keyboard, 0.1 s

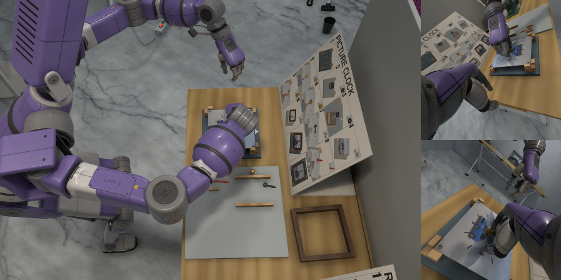R 35 1007 628, 0 100 -2, -4 2 100, 7, tips 18 31 106, 18 62 107, 7 44 72, -10 41 64. L 32 966 820, 0 100 -1, -64 1 77, 16, tips 15 -25 125, 15 -68 125, 6 -43 74, -10 -41 66. Base. Camera 1043, -3 86 50, 100 4 0

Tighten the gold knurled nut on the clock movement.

R> e8 x7 thumb 0 1 0 index 0 -2 0 middle 0 0 -2 ring 0 1 -2 L> x1
